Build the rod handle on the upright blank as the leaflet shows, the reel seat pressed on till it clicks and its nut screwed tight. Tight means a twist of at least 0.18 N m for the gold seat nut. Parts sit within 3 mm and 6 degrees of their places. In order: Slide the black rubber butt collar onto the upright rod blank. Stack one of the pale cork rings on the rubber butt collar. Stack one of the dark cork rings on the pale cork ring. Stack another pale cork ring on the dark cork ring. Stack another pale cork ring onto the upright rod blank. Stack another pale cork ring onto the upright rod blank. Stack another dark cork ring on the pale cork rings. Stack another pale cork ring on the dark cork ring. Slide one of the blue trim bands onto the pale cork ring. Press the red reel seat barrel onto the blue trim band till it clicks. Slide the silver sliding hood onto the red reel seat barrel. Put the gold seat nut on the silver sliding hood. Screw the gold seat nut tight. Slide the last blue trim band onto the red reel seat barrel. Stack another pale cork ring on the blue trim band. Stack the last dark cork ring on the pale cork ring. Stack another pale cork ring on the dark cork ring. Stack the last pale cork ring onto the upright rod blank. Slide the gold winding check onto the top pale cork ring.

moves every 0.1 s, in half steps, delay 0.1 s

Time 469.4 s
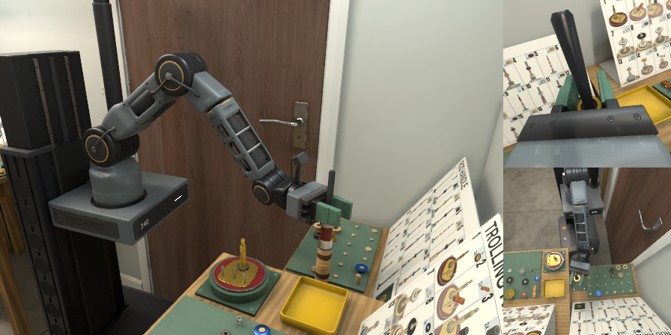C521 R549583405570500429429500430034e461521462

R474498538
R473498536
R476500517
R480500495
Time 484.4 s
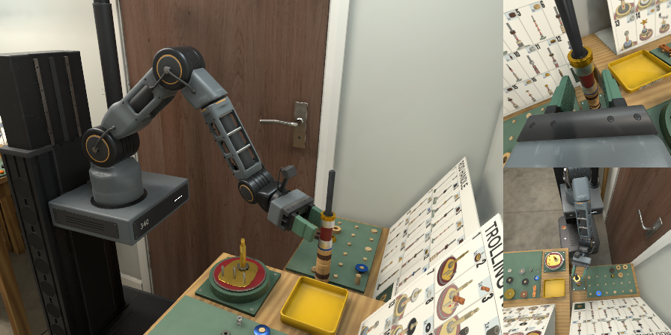C521 R538598415569521431429500429046e459518465

R484528559507500508500
R532540538513500513500
R572546520520500519500
R591548510521498521500
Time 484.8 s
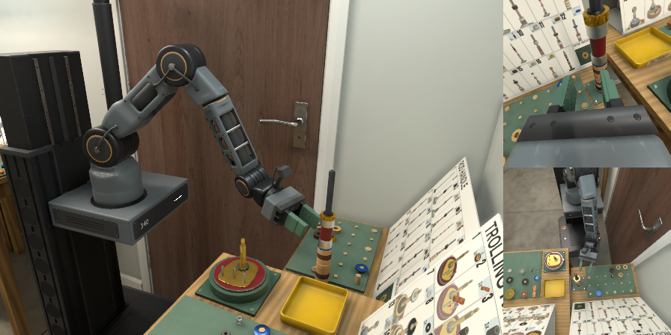C521 R539604426567531433429500429041e459517470

R593548506519498521500
R590550507518498518500
R589554509517498515500
R582556510512498513500
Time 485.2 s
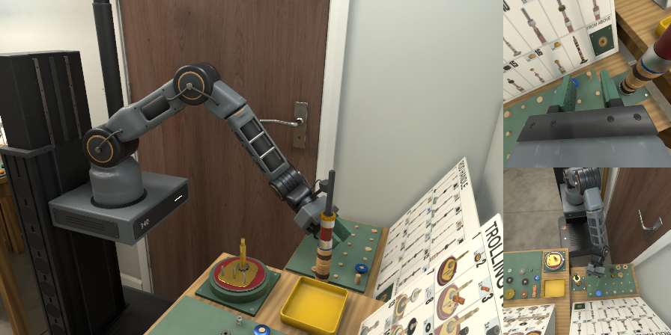C521 R558615427562549439430500429041e468527470

R571556506509498509500
R552544504
R530528502502500501500
R513514500
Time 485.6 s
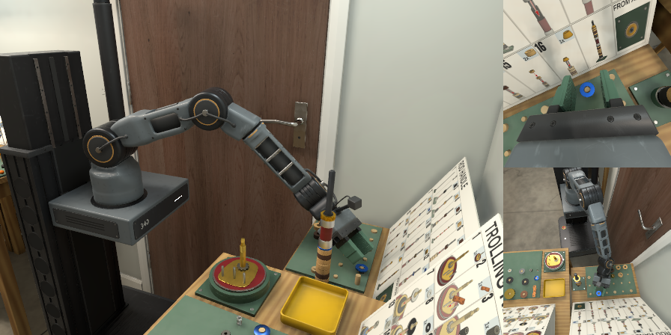C521 R571625429560556442430500428041e476543470

R504504500
hold
hold
hold
R501512498
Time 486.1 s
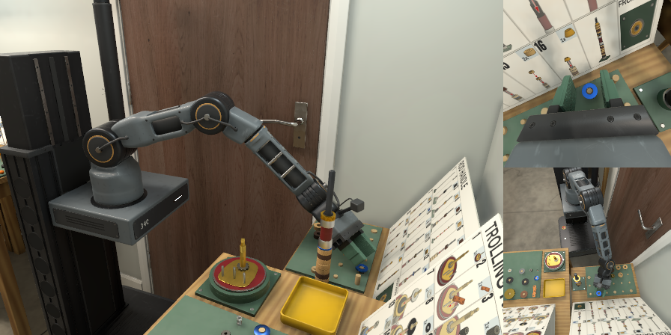C521 R572626429559556442430500428041e477546470

R503524499
R502530501
R499524502
R500514500
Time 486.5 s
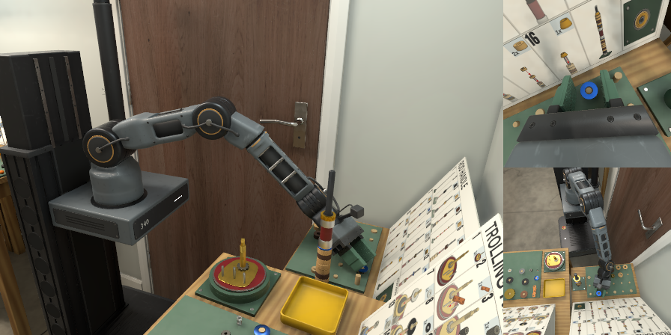C521 R573631429559556442430500428041e478549470

R500506500
hold
R500498500500500500460
R500500500
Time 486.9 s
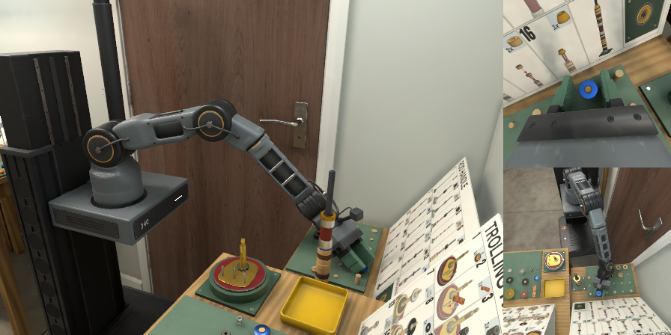C521 R573632429559556442430500428041e479550470

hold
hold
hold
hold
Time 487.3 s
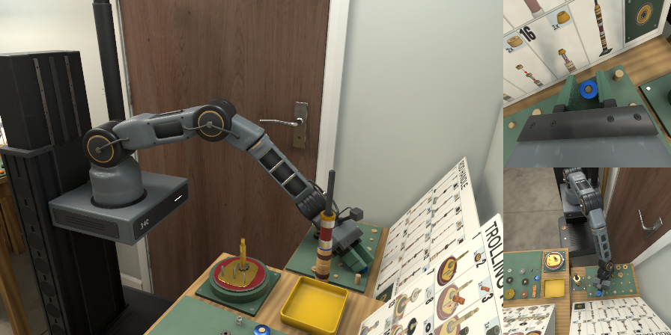C521 R573632429559556442430500428030e479550470

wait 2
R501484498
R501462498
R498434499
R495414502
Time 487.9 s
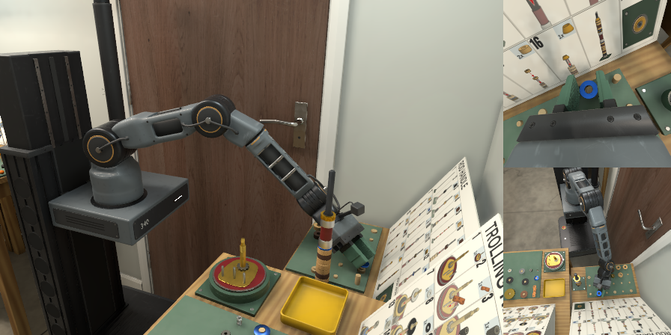C521 R573625429560556442430500428030e477545470

R490400502500502500500
R482398500500504500500
R472400497500506500500
R462402496500506500500
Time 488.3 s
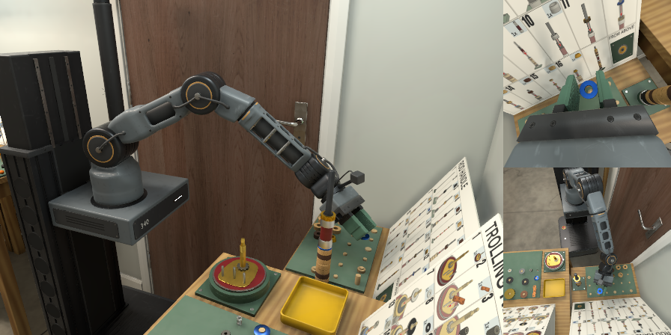C521 R570606429559556441429500429030e472533471

R453404496500508500500
R446406496499508502500
R445408495499510502500
R444412492502510501500
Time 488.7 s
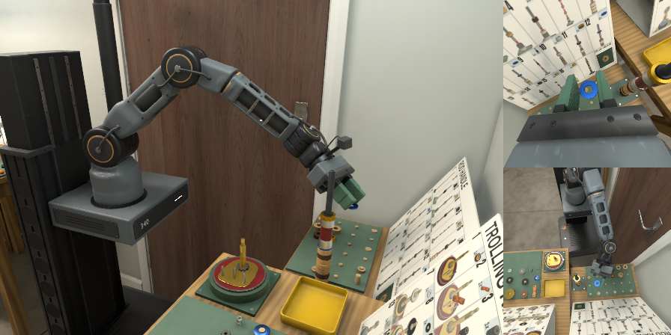C521 R560586428556556438426500433030e461518473

R444412492502510501500
R443412489500510500500
R445414479500510500500
R451422464499510502500
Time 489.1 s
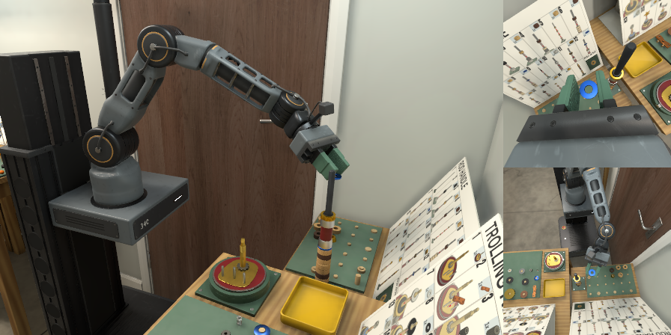C521 R548567426552556435421501438030e448506475

R470446440499508502500
R490470421500506500500
R502492429
R504500453
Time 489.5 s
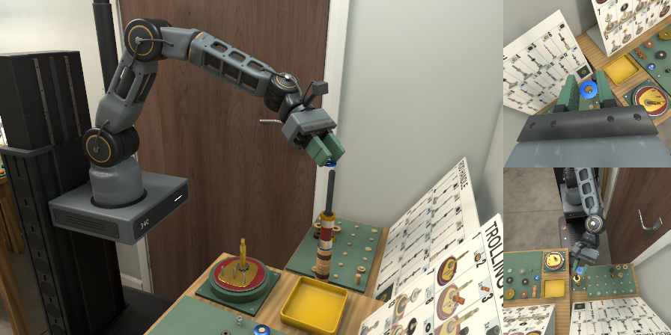C521 R543557413548556433418500442030e442503473

R504502479
R502502492
hold
hold
R501506503
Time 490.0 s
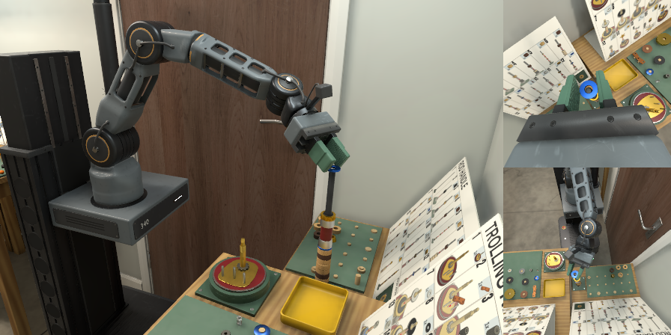C521 R543558409548556432418500442030e443504471

R502514505
R501524503
R500534500
R500556500
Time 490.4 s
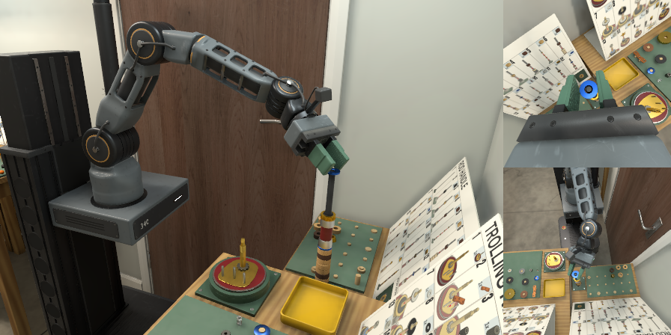C521 R543560409548556432418500442030e444504470

R500574500
R500576500
R501568503
R499548502
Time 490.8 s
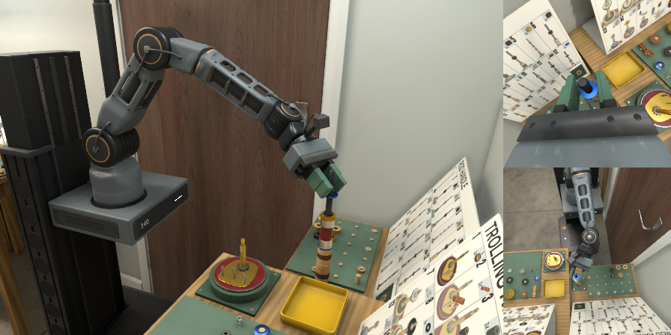C521 R543574409548556432418500442030e448508469

R499532502500500500515
R499516502500500500510
hold
hold
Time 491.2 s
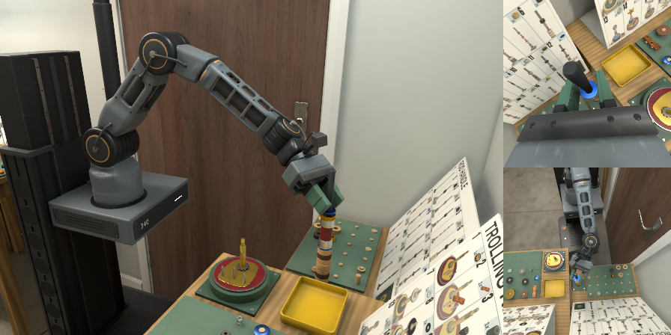C521 R543582409548556432418500442030e451510468

hold
hold
hold
hold
R489504513
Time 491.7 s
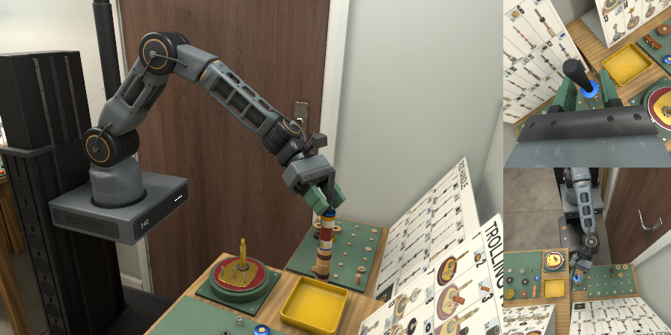C521 R543582410548556433418500442040e451510468

R480508530
R479520555500496500504
R488534572500492500500
R512548584499486502500
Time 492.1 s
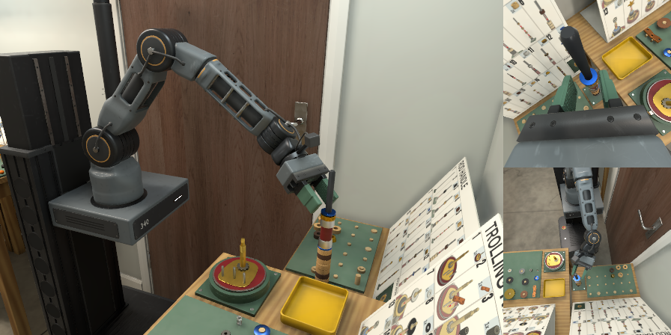C521 R540584416549556433419501441040e449508471

R533556586499480502500
R544560582500476500500
R545558580500476500497
R545556580500476500500
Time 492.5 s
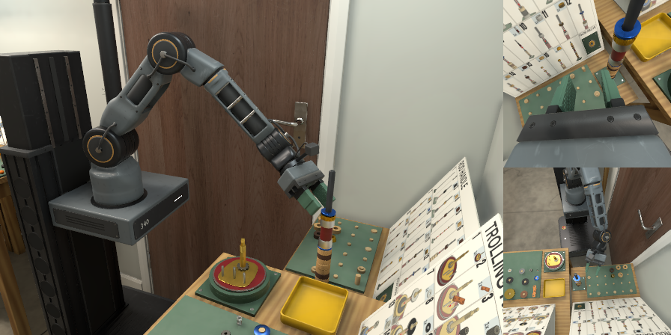C521 R545595434557556440427500431044e454511475

R547556581500476500500
R545556580502478501500
R543556580503478499500
R543558580501480498500
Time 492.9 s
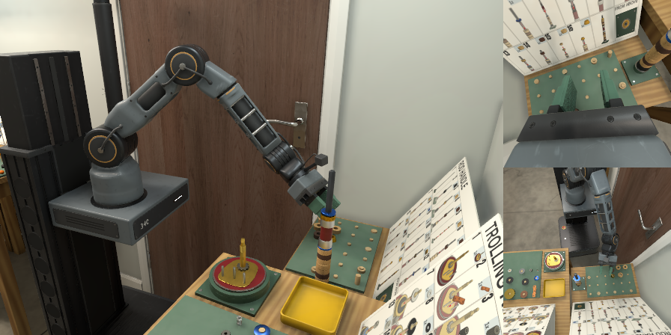C521 R555607451566556450440499420041e463518480

R543558580500484500500
R540558576500488500500
R533556568500492500500
R524544550500494500500
